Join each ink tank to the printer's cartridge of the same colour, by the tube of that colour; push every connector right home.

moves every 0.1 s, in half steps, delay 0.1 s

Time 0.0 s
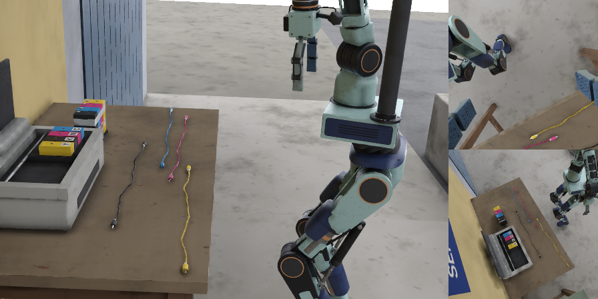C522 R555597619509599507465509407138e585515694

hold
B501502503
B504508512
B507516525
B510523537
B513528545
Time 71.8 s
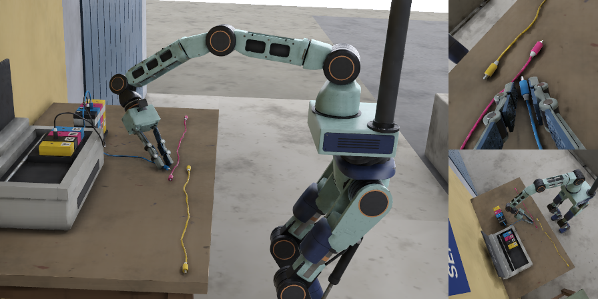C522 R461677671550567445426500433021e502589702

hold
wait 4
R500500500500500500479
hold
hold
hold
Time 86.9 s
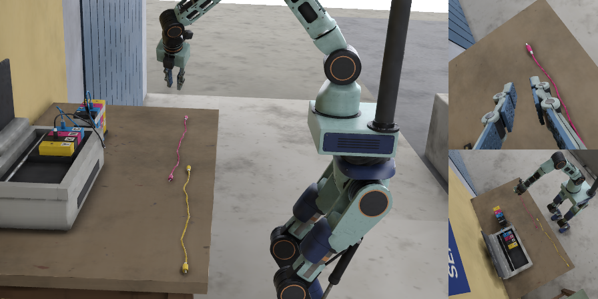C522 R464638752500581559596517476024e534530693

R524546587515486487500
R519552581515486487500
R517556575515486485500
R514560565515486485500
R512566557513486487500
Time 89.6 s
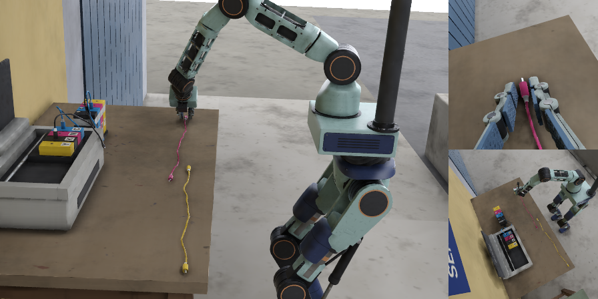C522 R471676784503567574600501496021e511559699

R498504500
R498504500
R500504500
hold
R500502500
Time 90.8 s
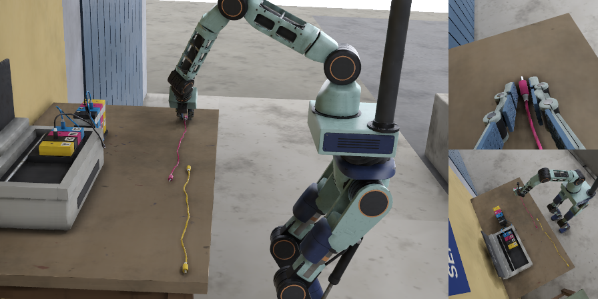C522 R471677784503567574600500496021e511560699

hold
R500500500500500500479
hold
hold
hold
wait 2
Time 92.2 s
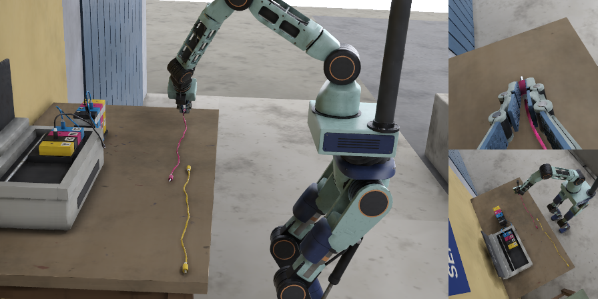C522 R470667782502571571600505492011e516551701

R482448473481520517500
R480462471481518519500
R478464469481518519500
R476466467481520519500
R474470464479520519500
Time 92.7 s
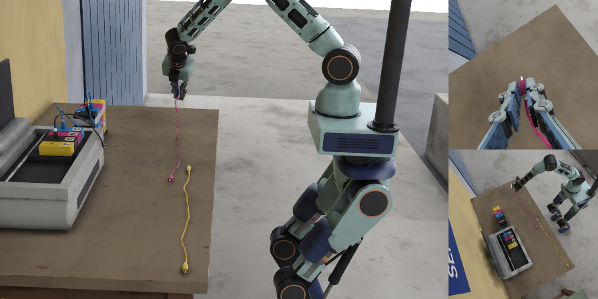C522 R466653775500581558595519474011e526540705

R471472462479520521500
R471472462481520521500
R469476460481520519500
R467478456479520519500
R467480460481518519500
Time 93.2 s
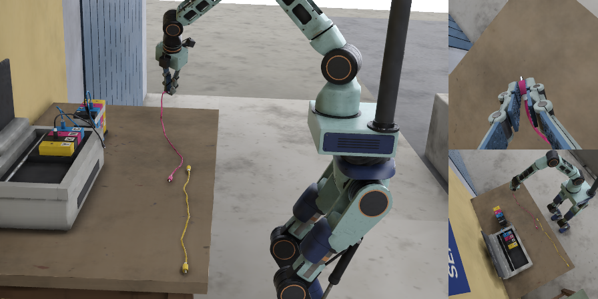C522 R458646764493590543583529452011e531535707

R467480462481518519500
R467482462479518521500
R467484462479520521500
R467488462481520519500
R465490462481520519500
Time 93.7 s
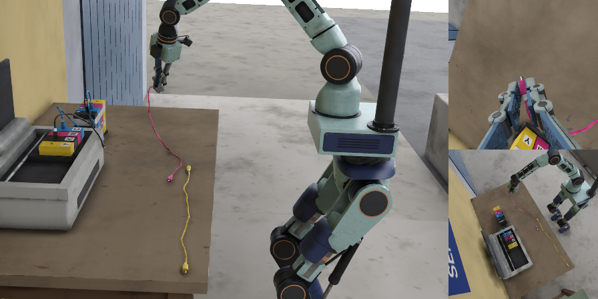C522 R449641753482594529567533433011e534533708

R466490466481518521500
R466488468479518521500
R468490468479518519500
R466490468479520519500
R466492470481520521500
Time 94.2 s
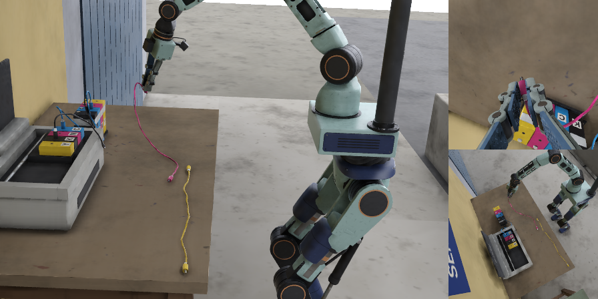C522 R440638744469594516547530417011e536532710

R466492472481518521500
R464494474481518521500
R464494476481520519500
R462494474479520519500
R460494473479518521500
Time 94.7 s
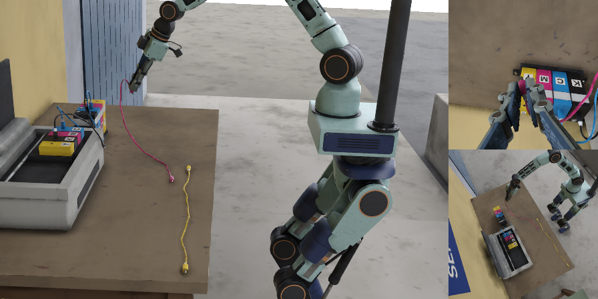C522 R430637736454588507525521406011e537532711

R458496475481518521500
R458496477481518521500
R455496479481520521500
R451498479481518519500
R441510480487512515500
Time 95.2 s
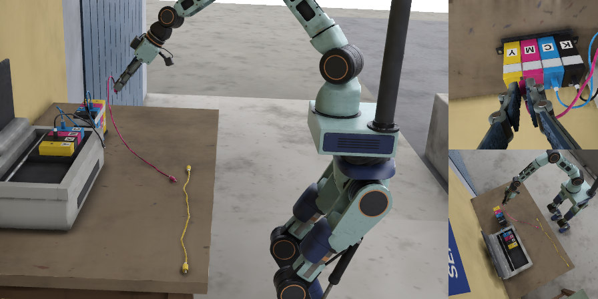C522 R419636729439579502505506400011e535534713

R437524484493508508500
R443530490496504504500
R457526493
R478514497
hold
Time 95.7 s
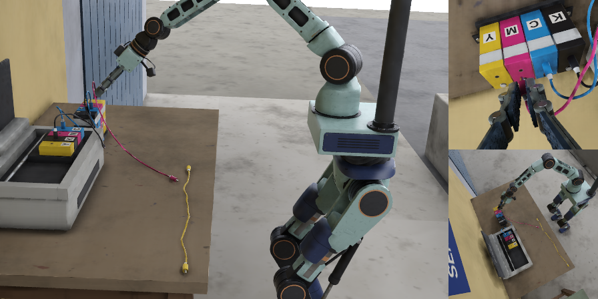C522 R404641725433574501498499400011e525544713

hold
hold
hold
hold
hold
hold
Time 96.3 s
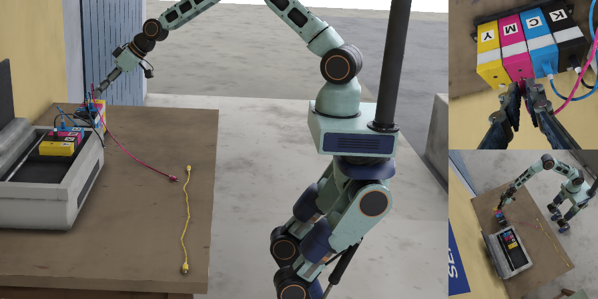C522 R403641725433574501498499400011e525545713

R500504500
R500508500
R500510500
R500508500
R500506500
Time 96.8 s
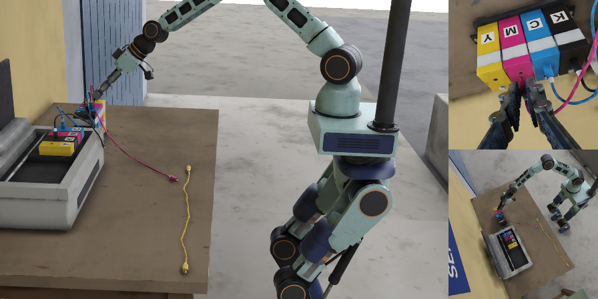C522 R403643725433574501498499400011e524545713

R500504500
R500504500
R500506500
R500506500
R500506500
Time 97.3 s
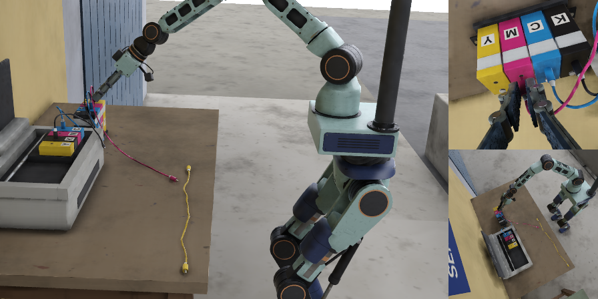C522 R403644725433574501498499400011e524546713

hold
R500506500
R500506500
R500508500
R500508500
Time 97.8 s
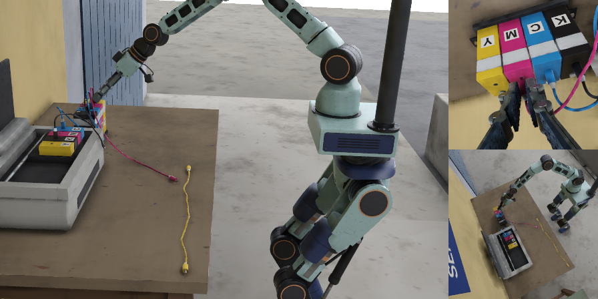C522 R403645725433574501498499400011e523546714

R500508500
R500510500
R500510500
R500512500
R500512500
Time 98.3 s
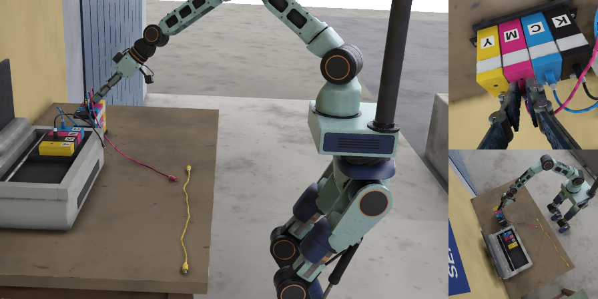C522 R403645725432574501498500400011e523547714

R500514500
R498516500
R498516500
R498518500
hold
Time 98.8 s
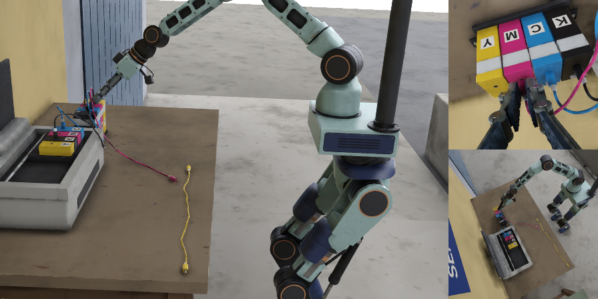C522 R403646725432573501498500400011e523547714

R500520502
hold
R498516500
hold
hold
hold
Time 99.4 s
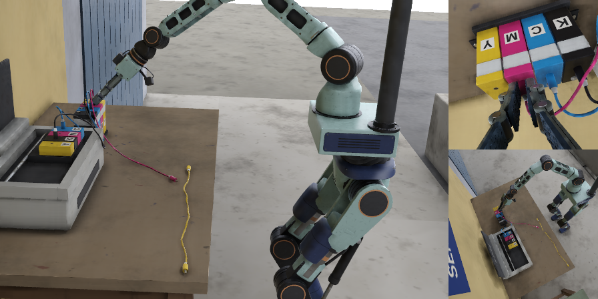C522 R403647725432573501498499400011e523548714

R500512500
R500508500
R502504500
R502502502
hold
R502500500
R502498500
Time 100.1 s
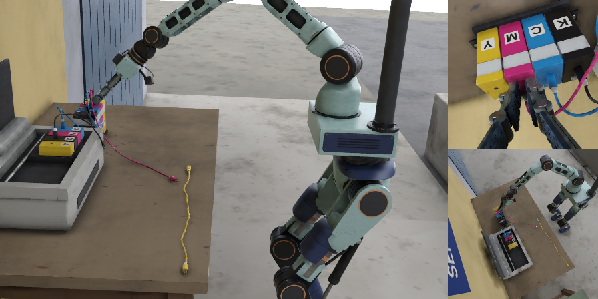C522 R403647725433574501498499400011e523547714

hold
R502496500
hold
R502494500
hold
hold
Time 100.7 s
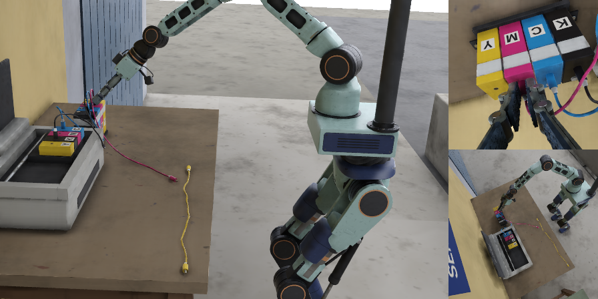C522 R403647725433574501498499400011e523547714

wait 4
R500498500
hold
hold
hold
R502498500500500500514
R502498500500500500513
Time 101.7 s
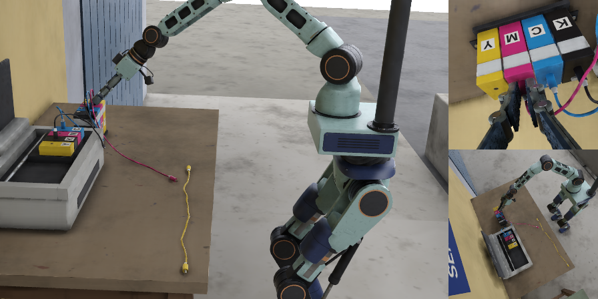C522 R403647725433574501498499400011e523547714

hold
hold
hold
hold
R514476503
R532452504
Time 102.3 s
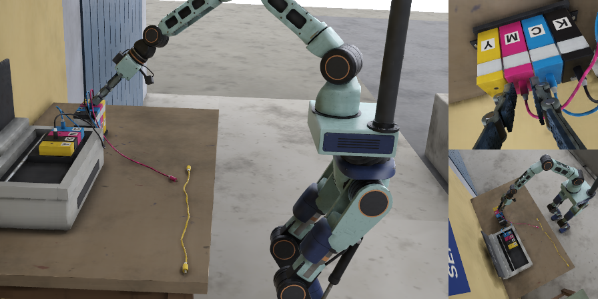C522 R403647725433574501498499400024e523547714

R548438501
R556448494498502496500
R557470486493506486500
R557492476490510475500
R554506464488512469500
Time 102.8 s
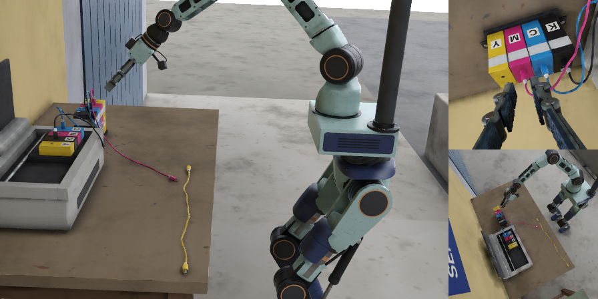C522 R416634725435576501496497400024e534534711

R551506457486512469500
R549504453488512469500
R549504449488512469500
R546504443488512469500
R544502443486514469500
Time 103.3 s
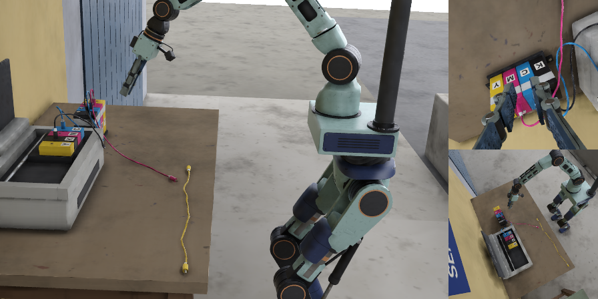C522 R429635713458591497483489402024e535530701

R542504441486514469500
R544506439486512469500
R542506439488512469500
R538504439488512469500
R536504442486512469500
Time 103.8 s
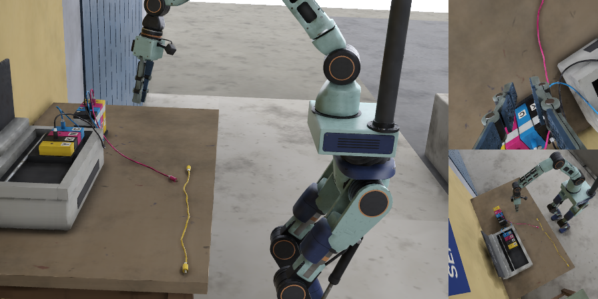C522 R441635697484598489467484407024e532532695

R535504446486512471500
R537508446486512471500
R538512441486512469500
R540520437486512469500
R540524433488512471500
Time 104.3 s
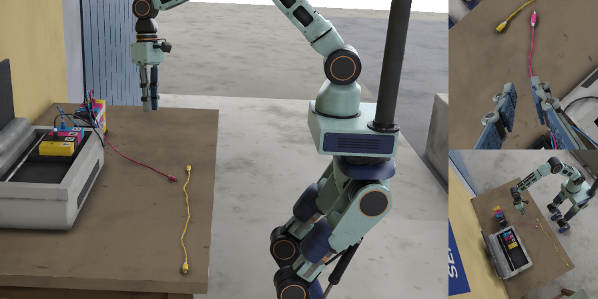C522 R451637681510597477452484414024e526537692

R540528429486512471500
R538532431486512471500
R536536436486512471500
R534538436486512471500
R528542444486512471500
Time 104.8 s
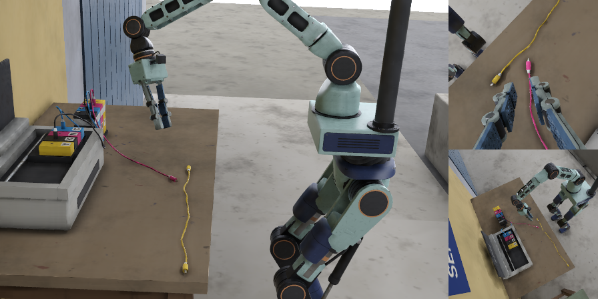C522 R462644663532587463439489421024e518546690

R525546454488512469500
R518550465488512471500
R512554473486512473500
R505566486489510481500
R498576496495506488500
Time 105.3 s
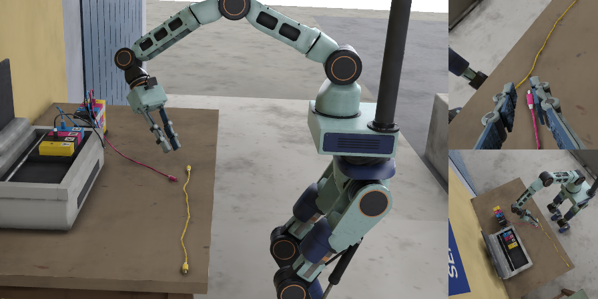C522 R467657651549571449429499429024e508563690

R498566498
R502552500
R502528502
R500510502
hold
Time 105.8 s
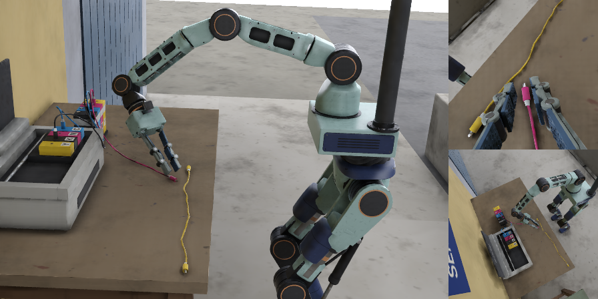C522 R468672650552567447427501431024e503576691

hold
R502504500500502500497
R502508500500504500500
R500512502500506500500
R500514502500506500500
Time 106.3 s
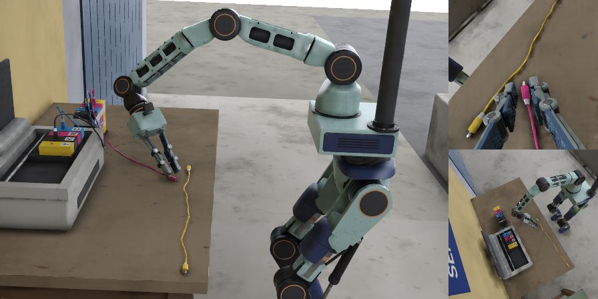C522 R468673651550567446426501433021e503576692

R500514502
R502510500500504500500
hold
hold
hold
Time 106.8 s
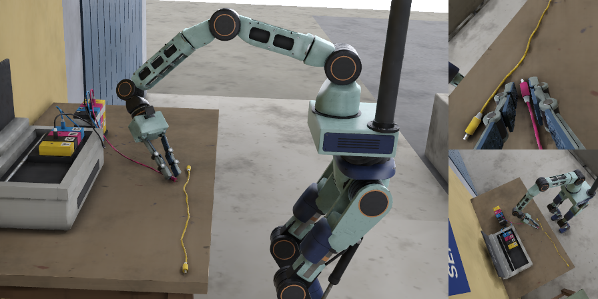C522 R468676651548567444424501435021e503576693

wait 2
R498502500
R498504500
R500504500
hold
R502502500
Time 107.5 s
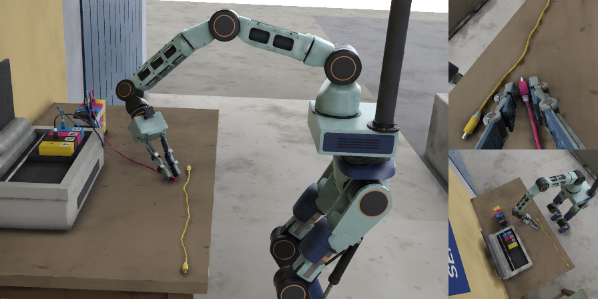C522 R468676651548567444424501435021e503576693

R500504500
R500504500
R500504500
R500504500
R500506500
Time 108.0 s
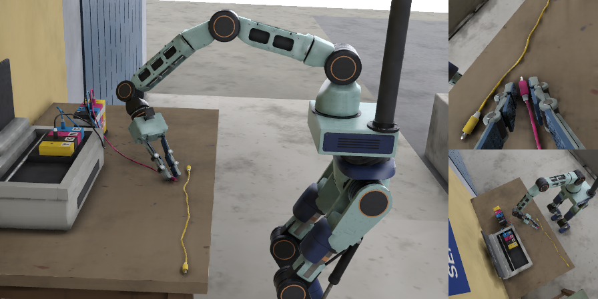C522 R468677651548567444424501435021e503577693

R500500500
hold
hold
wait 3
R500500500500500500479
hold
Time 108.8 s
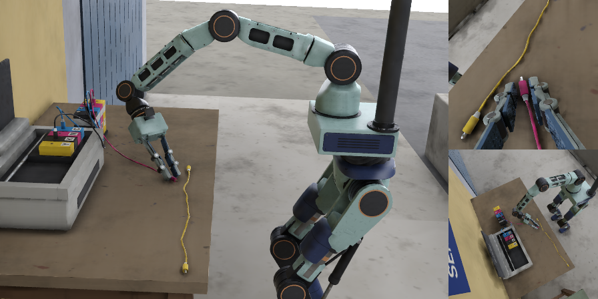C522 R468677651548567444424501435021e503577693

hold
hold
hold
hold
hold
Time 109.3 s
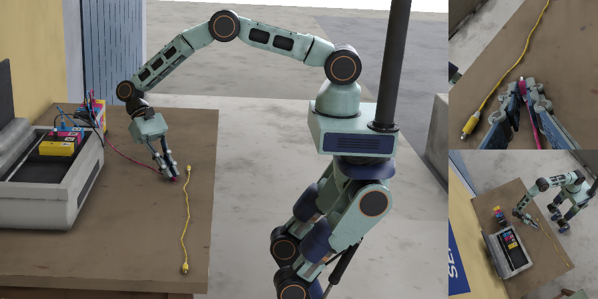C522 R468677651548567444424501435011e503577693

hold
R498476500502498506500
R494450500505494512500
R488426501509490519500
R484416503512488523500
R482418503512488525500
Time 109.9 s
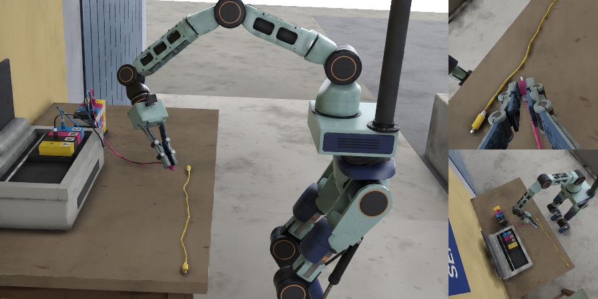C522 R466665651543575449427496432011e507566691

R480430501512488525500
R476438500514486525500
R472440496514486527500
R472444496514488529500
R470448498512488529500
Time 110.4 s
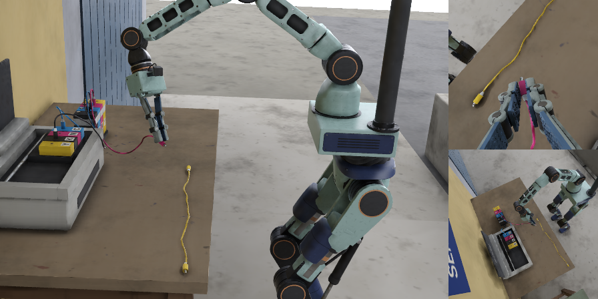C522 R460647651528589464438488423011e517547685

R466450500514486529500
R466452500514486527500
R462454498514488527500
R460456499512488529500
R458460499514488529500
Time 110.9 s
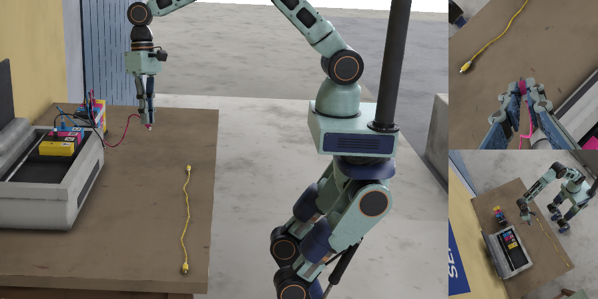C522 R450634651506597477452483414011e526537680

R458464499514488529500
R456468497514486529500
R456470497514486529500
R454472497512488529500
R452476497512488529500
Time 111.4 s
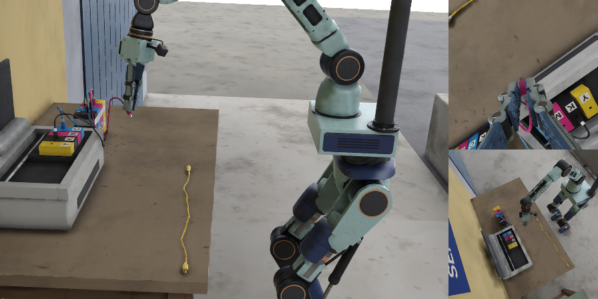C522 R438626650482598489467483407011e532531675

R450480495514488529500
R447480493514488529500
R443478492514488529500
R437478492512486529500
R433484492512486529500
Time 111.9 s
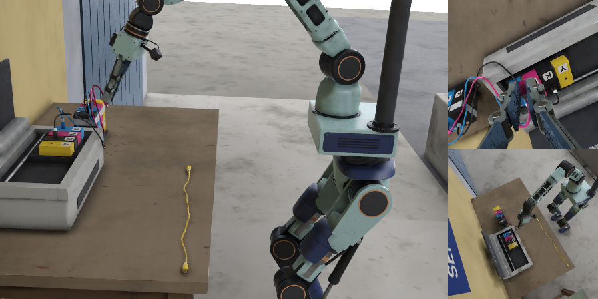C522 R424620649458591497482489402011e535530671

R431486494514488529500
R428490495514488529500
R424496495512488529500
R422506497510490523500
R422514499505494516500
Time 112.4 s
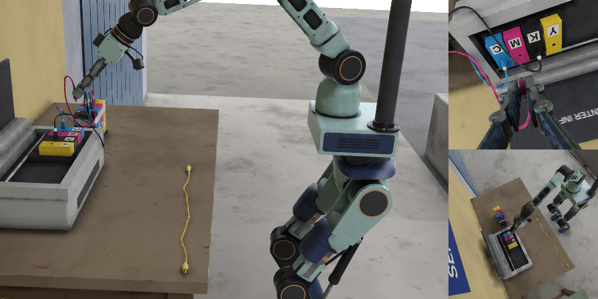C522 R404618648437577501496498400011e531535666

R436520500503498508500
R454524503
R476528504
R492532503
R500532500
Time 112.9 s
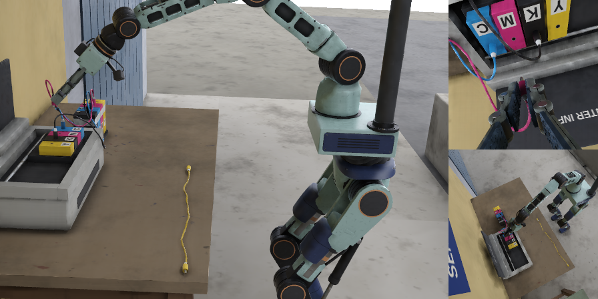C522 R391624648433574501498500400011e521546665

R500532498
R502534500
R502534502
R504532502
R506532500
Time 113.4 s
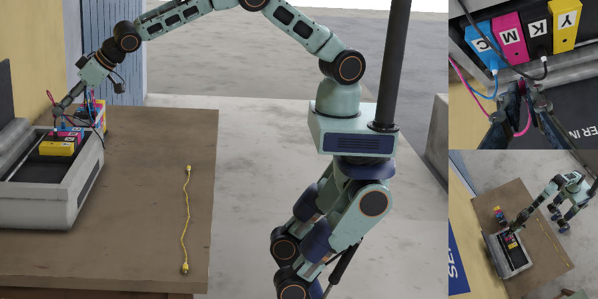C522 R392632648433574501498500400011e519548663

R510530499
R512526499
R510516499
hold
hold
